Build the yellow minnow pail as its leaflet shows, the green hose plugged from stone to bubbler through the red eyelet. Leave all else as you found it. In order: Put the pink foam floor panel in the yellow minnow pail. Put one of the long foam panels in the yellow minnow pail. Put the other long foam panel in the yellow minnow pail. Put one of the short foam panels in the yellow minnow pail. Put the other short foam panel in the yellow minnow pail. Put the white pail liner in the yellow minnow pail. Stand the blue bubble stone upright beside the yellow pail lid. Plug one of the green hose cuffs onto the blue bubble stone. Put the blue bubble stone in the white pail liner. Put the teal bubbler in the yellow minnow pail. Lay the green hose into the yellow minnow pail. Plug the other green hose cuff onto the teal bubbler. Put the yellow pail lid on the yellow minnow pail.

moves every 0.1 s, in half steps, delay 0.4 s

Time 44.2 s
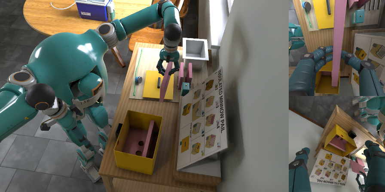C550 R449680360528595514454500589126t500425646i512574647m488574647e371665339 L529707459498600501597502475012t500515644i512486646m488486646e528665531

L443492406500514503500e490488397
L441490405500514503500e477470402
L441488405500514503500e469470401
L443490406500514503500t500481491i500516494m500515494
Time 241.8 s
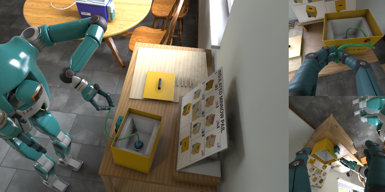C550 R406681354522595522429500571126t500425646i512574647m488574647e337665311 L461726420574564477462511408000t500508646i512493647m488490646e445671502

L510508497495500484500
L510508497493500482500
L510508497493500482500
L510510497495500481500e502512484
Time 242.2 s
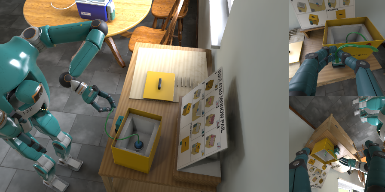C550 R406680354522595522429500571126t500425646i512574647m488574647e337665311 L463728420581552474463512408000t500508646i512493647m488490646e446675500

L508510496495500481500e497468460
L508510493493500482500e488422430
L509508494495500484500e476408412
L511508498495500484500e470424407
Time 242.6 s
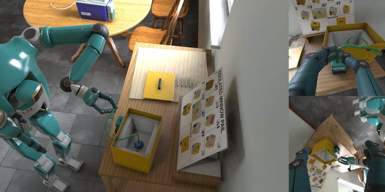C550 R406680354522595522429500571126t500425646i512574647m488574647e337665311 L466729419587540472465512407000t500508646i512493647m488490646e446679498

L512508501495498484500e471452413
L513508500495498484500e472474418
L512508497495498484500e474490428
L510508497495498484500e477502437
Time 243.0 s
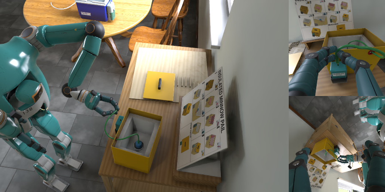C550 R405680354522595522429500571126t500425646i512574647m488574647e337665311 L468731418592526470466513407000t500508646i512493647m488490646e444667485

L507510498495500486500e483512452
L506514499497500490500e489516464
L503520500e495520476
L500520500e498518486
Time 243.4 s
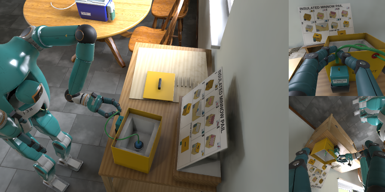C550 R406680354522595522429500571126t500425646i512574647m488574647e337665311 L470732418594513470468513406000t500508646i512493647m488490646e438660467

L500512500
L500504500
L500502500500500500500
hold
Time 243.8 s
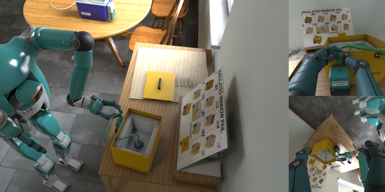C550 R406681354522595522429500571126t500425646i512574647m488574647e337665311 L471735417595507470469514406000t500508646i512493647m488490646e436663459

hold
L498508496
L496514495
L497516498
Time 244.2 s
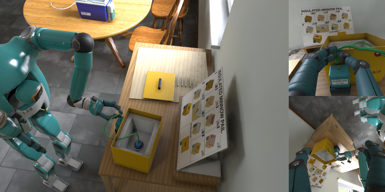C550 R406680354522595522429500571126t500425646i512574647m488574647e337665311 L471736417595507470469513406000t500508646i512493647m488490646e436664458

L498510499
L500506500
R500500500
hold
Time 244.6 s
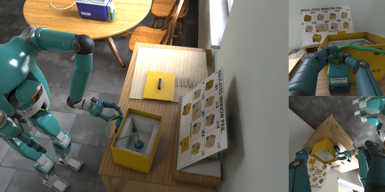C550 R406681354522595522429500571126t500425646i512574647m488574647e337665311 L471738417595507470469514406000t500508646i512493647m488490646e436666458

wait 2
L502504501
L502506501
L500508500
L498508499e496506489
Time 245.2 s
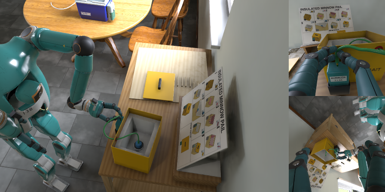C550 R406681354522595522429500571126t500425646i512574647m488574647e337665311 L471740417595507470469514406000t500508646i512493647m488490646e436667457

L500500500e498498499
hold
hold
hold
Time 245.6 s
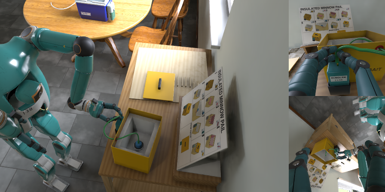C550 R405680354522595522429500571126t500425646i512574647m488574647e337665311 L471740417595506470469513406000t500508646i512493647m488490646e436668457

hold
hold
hold
L500502500
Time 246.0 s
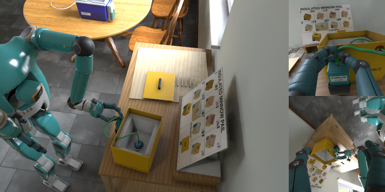C550 R406681354522595522429500571126t500425646i512574647m488574647e337665311 L471740417595507470469514406000t500508646i512493647m488490646e436668457

hold
L500504500
hold
L500502500500500500500
L498500499
hold
L500498500
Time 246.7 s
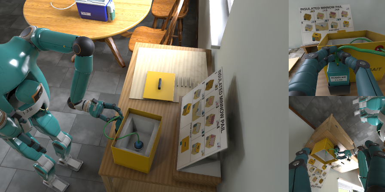C550 R405681354522595522429500571126t500425646i512574647m488574647e337665311 L471740417595507470469513406000t500508646i512493647m488490646e436668457

L500496503
L500498503
L502502501
hold
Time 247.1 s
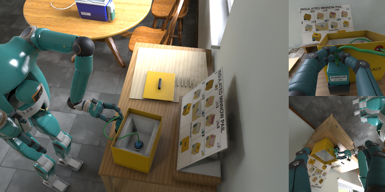C550 R406681354522595522429500571126t500425646i512574647m488574647e337665311 L471740417595507470469514406000t500508646i512493647m488490646e436668457

L500504500
L500506500
hold
hold
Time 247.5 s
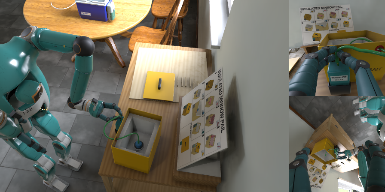C550 R406680354522595522429500571126t500425646i512574647m488574647e337665311 L471740417595507470469514406000t500508646i512493647m488490646e436668457

L498502499
L501500498
L503502500
hold
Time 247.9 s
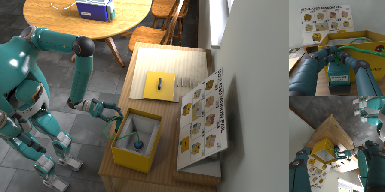C550 R405681354522595522429500571126t500425646i512574647m488574647e337665311 L471740417595506470469513406000t500508646i512493647m488490646e436668457

hold
L500504500
L500506500
L501504498
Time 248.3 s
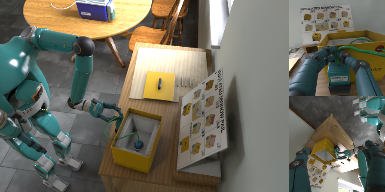C550 R406681354522595522429500571126t500425646i512574647m488574647e337665311 L471740417595506470469514406000t500508646i512493647m488490646e436668457

L501502496
L498502499
hold
hold
L500504500
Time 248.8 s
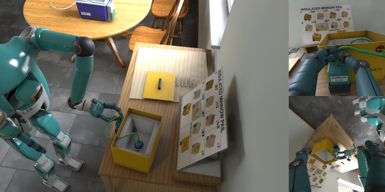C550 R405680354522595522429500571126t500425646i512574647m488574647e337665311 L471740417595506470469513406000t500508646i512493647m488490646e436668457

hold
L500504497
L496500495
hold
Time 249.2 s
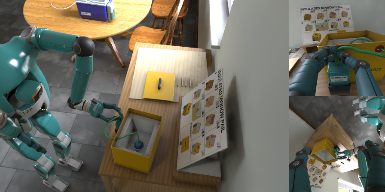C550 R406681354522595522429500571126t500425646i512574647m488574647e337665311 L471740417595506470469514406000t500508646i512493647m488490646e436668457

L497500498
L499498502
hold
L500502500
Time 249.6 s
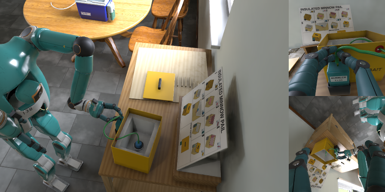C550 R406681354522595522429500571126t500425646i512574647m488574647e337665311 L471740417595506470469514406000t500508646i512493647m488490646e436668457

L501504498m500512495
L500506500
L500508500
L500506503
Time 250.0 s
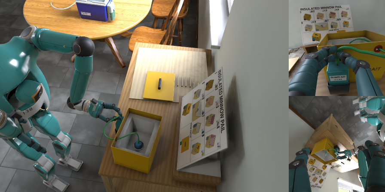C550 R406680354522595522429500571126t500425646i512574647m488574647e337665311 L471740417595507470469514406000t500508646i512493647m488490646e436668457

L500504503
L499502504
hold
hold
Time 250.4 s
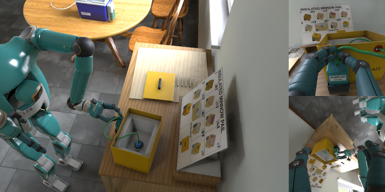C550 R405680354522595522429500571126t500425646i512574647m488574647e337665311 L471740416595506470469513406000t500508646i512493647m488490646e436669457

hold
L500500500
L500502500
L500504500
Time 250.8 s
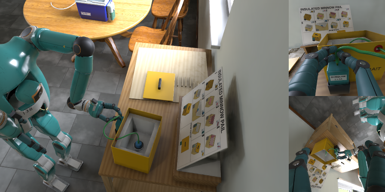C550 R406681354522595522429500571126t500425646i512574647m488574647e337665311 L470740417595507470469513406000t500508646i512493647m488490646e436668457

L500506500
hold
L500504500
L500506500
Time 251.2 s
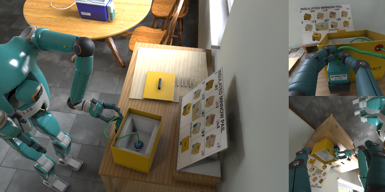C550 R406680354522595522429500571126t500425646i512574647m488574647e337665311 L471741417595507470469513406000t500508646i512493647m488490646e436669457

hold
L500506500500500500500
hold
hold
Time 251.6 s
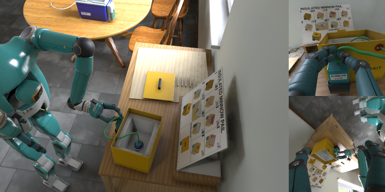C550 R405680354522595522429500571126t500425646i512574647m488574647e337665311 L471741417595506470469513406000t500508646i512493647m488490646e436669457

hold
hold
L500500500500500500500
hold
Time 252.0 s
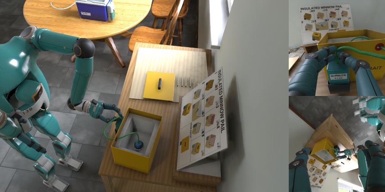C550 R405681354522595522429500571126t500425646i512574647m488574647e337665311 L471742417595506470469513406000t500508646i512493647m488490646e436670457

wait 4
L500504500
L500508500e494502488
L500512500e492504487
L500514500e496508492
L502516501e501510496
L502518501e501512496
hold
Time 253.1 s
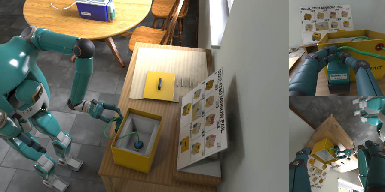C550 R405680354522595522429500571126t500425646i512574647m488574647e337665311 L471742417595505470469513406000t500508646i512493647m488490646e436670456

hold
hold
hold
L503502500500500500500
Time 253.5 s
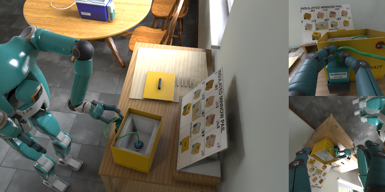C550 R406681354522595522429500571126t500425646i512574647m488574647e337665311 L471743417595505470469513406000t500508646i512493647m488490646e435671454

hold
hold
L500502500
L500500500
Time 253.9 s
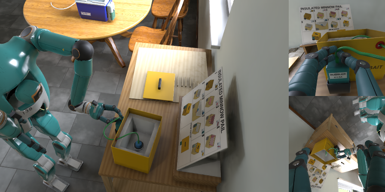C550 R405681354522595522429500571126t500425646i512574647m488574647e337665311 L471743417595504470470513406000t500508646i512493647m488490646e435671454

hold
hold
hold
hold
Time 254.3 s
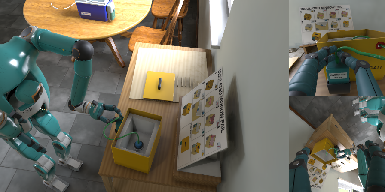C550 R405681354522595522429500571126t500425646i512574647m488574647e337665311 L471743417595504470470513406000t500508646i512493647m488490646e435671454

Lt500484491i500513493m500511495
Lt500495496i500503497m500502498
Lt500509499i500490499m500491500
Lt500515500i500484500m500487501
Lt500517500i500483500m500486501
Lt500511501i500489501m500492501
Lt500504500i500496500
